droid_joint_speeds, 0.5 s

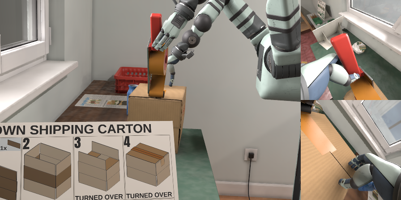R joints 138 7 55 113 51 3 8, 486 -12 966, 1 1 -100, 100 8 1, 47, tips 14 10 105, 18 70 105, 3 70 105, -10 71 102. L joints 169 34 39 112 70 -22 71, 485 270 1146, 55 -41 -73, -14 -90 41, 15, tips 14 -25 104, 16 -54 105, 4 -53 104, -10 -51 101. Torso joints 672. Base. Camera 313 1687 1274, 13 -97 -22, -99 -14 4

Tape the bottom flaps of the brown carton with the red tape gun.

[0.00, 0.00, 0.00, 0.00, 0.00, 0.00, 0.00, 0.41, 0.000, 0.000, 0.000, 0.000, 0.000, 0.000, 0.000, 0.000, 0.000, 0.000, 0.000, 0.000, 0.00, 0.60, -0.01, -0.07, -0.06, -0.07, -0.13, 0.99, 0.000, 0.000, 0.000, 0.000, 0.000, 0.000, 0.000, 0.000, 0.000, 0.000, 0.000, 0.000, 0.000, 0.000, 0.000, 0.000]
